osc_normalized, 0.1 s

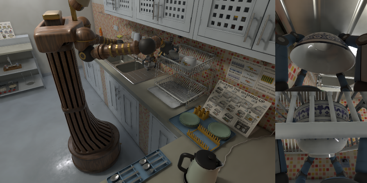R 885 -76 414, 78 22 -59, 23 78 58, 123, tips 0 -100 177, 100 6 178, 0 42 179, -39 5 179. L 866 496 44, 0 36 -93, -50 -81 -31, 130, tips 0 77 179, 74 -1 179, 0 -73 179, -73 -1 179. Base. Camera 78 -1462 980, 25 80 -54, 95 -31 0

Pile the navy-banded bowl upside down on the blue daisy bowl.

[0.000, 0.000, 0.000, 0.000, 0.000, 0.000, -0.10, 0.000, 0.000, 0.000, 0.000, 0.000, 0.000, 0.000, 0.000, 0.000, 0.000, 0.000, 0.000, -0.004, -0.006, 0.006, 0.000, 0.000, 0.000, -0.18, 0.000, 0.000, 0.000, 0.000, 0.000, 0.000, 0.000, 0.000, 0.000, 0.000, 0.000, 0.000, 0.000, 0.000, 0.000]
